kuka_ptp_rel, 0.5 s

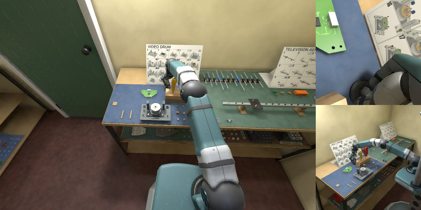R joints -19 68 45 54 -20, 709 227 23, -28 -32 -91, 73 54 -41, 0, tips 15 36 125, 16 55 125, 6 44 74. Torso joints 571. Base. Head 10 53. Camera 13 186 729, 59 11 -80, 18 -98 0

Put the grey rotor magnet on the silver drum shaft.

PTP_REL {A1 -1.75, A2 2.01, A3 -3.63, A4 -0.49, A5 2.29}
GRIP(1.1)
SET_index({index_x -0.1, index_y 3.1, index_z 0.2})
